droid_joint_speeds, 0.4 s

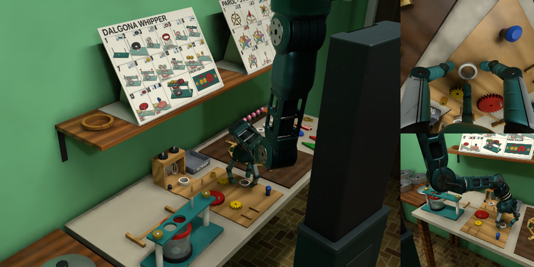R joints 22 0 84 -31 -57 -126, 382 -177 834, 0 0 -100, -42 91 0, 57, tips 0 -37 152, 32 18 152, -32 18 153. Torso joints 832. Base. Camera -525 797 1698, 68 -57 -45, -64 -77 0

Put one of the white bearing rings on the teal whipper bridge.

[0.00, 0.01, -0.08, -0.02, 0.06, 0.04, 0.62, 0.000, 0.000, 0.000, 0.000, 0.000, 0.000, 0.000, 0.000, 0.000, 0.000, 0.000, 0.000, 0.000]
